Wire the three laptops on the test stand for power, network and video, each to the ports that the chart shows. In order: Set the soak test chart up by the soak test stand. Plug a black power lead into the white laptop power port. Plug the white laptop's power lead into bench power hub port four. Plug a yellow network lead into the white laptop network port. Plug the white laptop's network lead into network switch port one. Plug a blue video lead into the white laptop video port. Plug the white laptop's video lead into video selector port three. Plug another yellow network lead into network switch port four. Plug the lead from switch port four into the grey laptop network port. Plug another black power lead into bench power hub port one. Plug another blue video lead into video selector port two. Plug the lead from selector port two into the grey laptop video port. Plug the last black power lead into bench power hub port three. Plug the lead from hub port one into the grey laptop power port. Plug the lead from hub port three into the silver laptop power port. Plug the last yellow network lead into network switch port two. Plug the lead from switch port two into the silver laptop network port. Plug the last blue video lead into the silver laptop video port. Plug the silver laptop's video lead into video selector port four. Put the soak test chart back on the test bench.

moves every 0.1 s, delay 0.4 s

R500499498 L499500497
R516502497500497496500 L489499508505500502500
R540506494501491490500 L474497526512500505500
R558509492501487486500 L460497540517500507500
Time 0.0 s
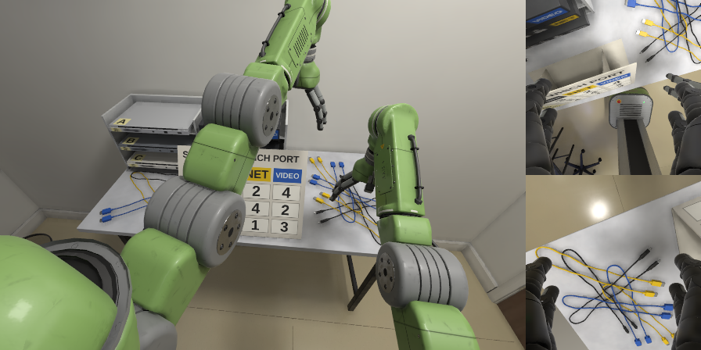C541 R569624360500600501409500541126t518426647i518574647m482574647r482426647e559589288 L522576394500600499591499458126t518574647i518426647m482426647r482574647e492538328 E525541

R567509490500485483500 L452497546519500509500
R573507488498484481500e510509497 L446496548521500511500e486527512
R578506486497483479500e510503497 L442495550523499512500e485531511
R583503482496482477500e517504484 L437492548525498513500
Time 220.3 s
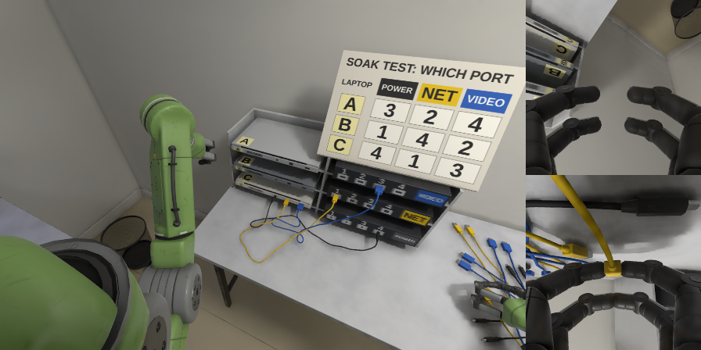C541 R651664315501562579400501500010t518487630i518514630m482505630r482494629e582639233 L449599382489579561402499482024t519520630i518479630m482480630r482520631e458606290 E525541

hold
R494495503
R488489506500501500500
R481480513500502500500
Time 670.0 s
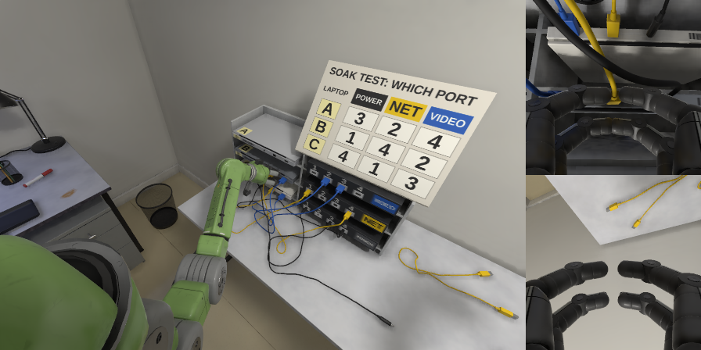C541 R647609290553578532449500586009t518488631i518512631m482512630r482487631e570610235 L509647422553557563423499564006t518512632i518490627m482494629r482504629e466627307 E525541

L503498501t500488493i500514493m500514491r500486491
L501498499t500500499i500501500m500501500r500499500
L501498499t500501500i500499500m500499500r500501500
L501499499t500502500r500501500
Lt500502500i500497500m500499499r500501499
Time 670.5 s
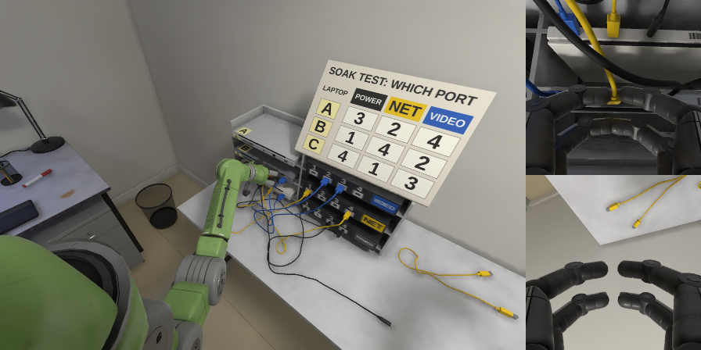C541 R647609290553579532449500586009t518488631i518512631m482512630r482487631e569610234 L508647421553556564423499564006t518512632i518490628m482494629r482504629e466627306 E525541

Lt500503500i500497500m500498499r500502499
Lt500507500i500491502m500491500r500511500
L499498499t500505499i500491502
L497498496t500501499i500493502m500493501
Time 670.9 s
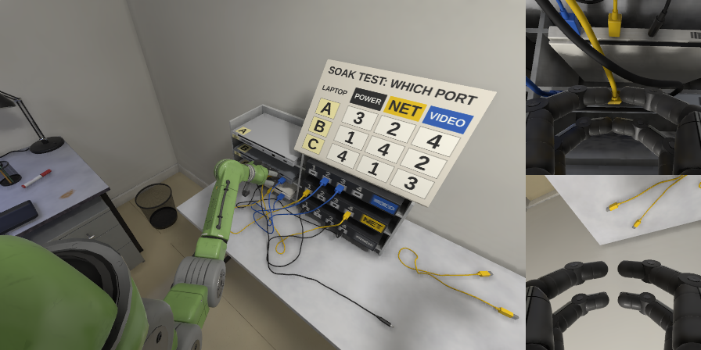C541 R646609290553579531449500586009t518488631i518512631m482512630r482487631e568610234 L507647420553556564424499565007t518513632i518490628m482492630r482506630e464628304 E525541

L493497491i500498502r500504501
L488494485499500500500i500501501
L484491480498500502500
L479484476495500504500
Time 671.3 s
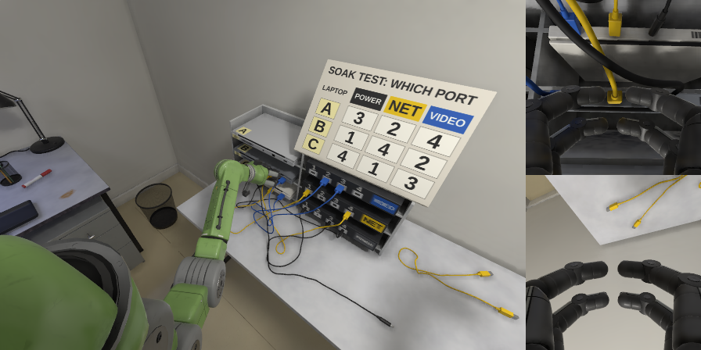C541 R646609290553579531449500586009t518488631i518512631m482512630r482487631e568610233 L508647420554556564424499565020t518520631i518483629m482486630r482514630e464628304 E525541

L476480474493500505500
L479481477494500505500
L485487482495500505500
L492492490
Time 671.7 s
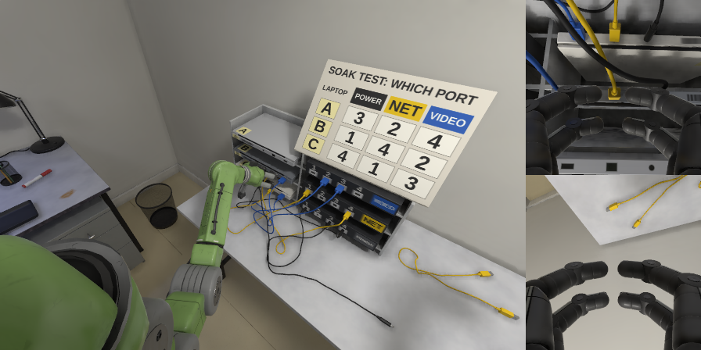C541 R646609290553579531449500586009t518488631i518512631m482512630r482487631e568610233 L504645416553556563424499565021t518518631i518481630m482483630r482518631e463629300 E525541

hold
L499499499
hold
L499499498
